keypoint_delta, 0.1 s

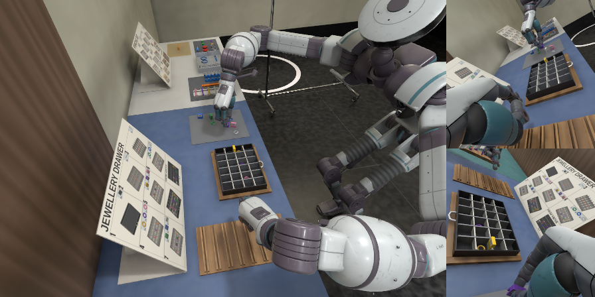R -24 661 884, -1 100 -1, -48 -1 -88, 0, tips 22 44 153, 24 69 155, 9 54 80. L 46 651 375, -10 98 17, 51 20 -84, 0, tips 45 -96 117, 40 -136 150, 7 -50 80. Base. Camera 742, -4 68 73, 100 5 0

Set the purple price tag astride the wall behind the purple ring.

R509500470503500500492500497t501508498i502491497m500501499 L500500500t500500500i499501500m500500501
